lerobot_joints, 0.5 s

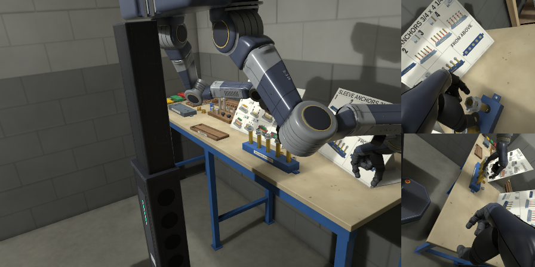R joints 84 50 -80 67 86 -90 -102, 376 -406 143, 0 0 -100, 14 99 0, 23, tips 16 20 124, 15 73 125, 7 43 74, -10 41 66, -21 39 60. L joints 26 32 -88 90 13 -59 34, 433 -47 129, -1 0 -100, -84 54 0, 25, tips 15 -19 124, 15 -75 125, 7 -43 74, -10 -40 66, -21 -39 59. Torso joints 809. Base. Camera -358 -833 595, 42 83 -35, 87 -48 -8
{"right_j1.pos": 84.3, "right_j2.pos": 50.4, "right_j3.pos": -79.8, "right_j4.pos": 67.3, "right_j5.pos": 85.9, "right_j6.pos": -90.3, "right_j7.pos": -102.3, "right_grip.pos": 24, "right_thumb_x.pos": 15.5, "right_thumb_y.pos": 19.9, "right_thumb_z.pos": 124.1, "right_index_x.pos": 15.1, "right_index_y.pos": 73.0, "right_index_z.pos": 125.3, "right_middle_x.pos": 6.6, "right_middle_y.pos": 43.5, "right_middle_z.pos": 73.8, "right_ring_x.pos": -10.0, "right_ring_y.pos": 40.6, "right_ring_z.pos": 65.9, "right_little_x.pos": -21.5, "right_little_y.pos": 38.9, "right_little_z.pos": 59.7, "left_j1.pos": 26.3, "left_j2.pos": 32.0, "left_j3.pos": -87.8, "left_j4.pos": 90.0, "left_j5.pos": 12.6, "left_j6.pos": -59.2, "left_j7.pos": 34.2, "left_grip.pos": 26, "left_thumb_x.pos": 14.8, "left_thumb_y.pos": -18.9, "left_thumb_z.pos": 124.1, "left_index_x.pos": 14.9, "left_index_y.pos": -75.2, "left_index_z.pos": 125.1, "left_middle_x.pos": 6.6, "left_middle_y.pos": -43.4, "left_middle_z.pos": 74.1, "left_ring_x.pos": -10.2, "left_ring_y.pos": -40.1, "left_ring_z.pos": 65.7, "left_little_x.pos": -21.5, "left_little_y.pos": -38.8, "left_little_z.pos": 59.4, "t1.pos": 808.9, "forward.pos": 0.0, "left.pos": 0.0, "turn_left.pos": 0.0}

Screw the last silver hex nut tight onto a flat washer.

{"right_j1.pos": 84.3, "right_j2.pos": 50.4, "right_j3.pos": -79.9, "right_j4.pos": 67.5, "right_j5.pos": 85.8, "right_j6.pos": -90.3, "right_j7.pos": -102.2, "right_grip.pos": 24, "right_thumb_x.pos": 15.6, "right_thumb_y.pos": 19.9, "right_thumb_z.pos": 124.1, "right_index_x.pos": 15.4, "right_index_y.pos": 72.9, "right_index_z.pos": 125.3, "right_middle_x.pos": 6.6, "right_middle_y.pos": 43.5, "right_middle_z.pos": 73.9, "right_ring_x.pos": -10.1, "right_ring_y.pos": 40.7, "right_ring_z.pos": 65.9, "right_little_x.pos": -21.3, "right_little_y.pos": 38.9, "right_little_z.pos": 59.7, "left_j1.pos": -1.4, "left_j2.pos": 28.5, "left_j3.pos": -68.5, "left_j4.pos": 82.0, "left_j5.pos": -10.3, "left_j6.pos": -87.7, "left_j7.pos": 81.9, "left_grip.pos": 18, "left_thumb_x.pos": 15.4, "left_thumb_y.pos": -23.1, "left_thumb_z.pos": 123.6, "left_index_x.pos": 15.4, "left_index_y.pos": -70.5, "left_index_z.pos": 124.6, "left_middle_x.pos": 6.6, "left_middle_y.pos": -43.4, "left_middle_z.pos": 73.2, "left_ring_x.pos": -10.2, "left_ring_y.pos": -40.1, "left_ring_z.pos": 64.7, "left_little_x.pos": -21.4, "left_little_y.pos": -39.3, "left_little_z.pos": 58.4, "t1.pos": 808.7, "forward.pos": 0.0, "left.pos": 0.0, "turn_left.pos": 0.0}
